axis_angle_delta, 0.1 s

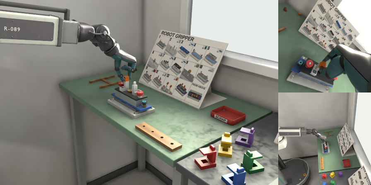R 651 -193 128, 2 -4 -100, 90 -44 3, 1, tips 15 32 122, 17 64 123, 7 33 70, -8 28 64, -17 31 56. Base. Camera -257 -904 529, 76 54 -38, 58 -82 0

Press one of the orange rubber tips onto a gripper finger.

position: 0.0 0.0 0.0; gripper: 0.1; thumb: 0.0 0.0 -0.1; index: 0.0 0.0 0.0; middle: 0.0 0.0 0.0; ring: 0.0 0.0 -0.1; little: 0.1 0.0 0.0
